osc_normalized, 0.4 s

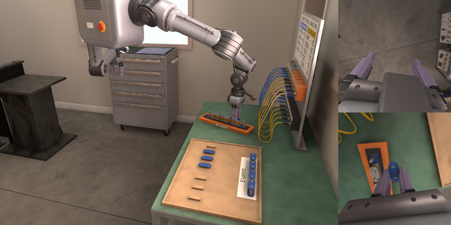R 374 -480 941, 0 1 -100, -99 -16 0, 24. L 361 500 1008, 0 0 -100, 0 -100 0, 94. Base. Camera -777 -1092 1539, 66 63 -41, 68 -73 -2

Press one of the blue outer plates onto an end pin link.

[0.338, -0.006, -0.067, 0.003, 0.000, -0.163, 1.00, 0.000, 0.000, 0.000, 0.000, 0.000, 0.000, -1.00, 0.000, 0.000, 0.000]
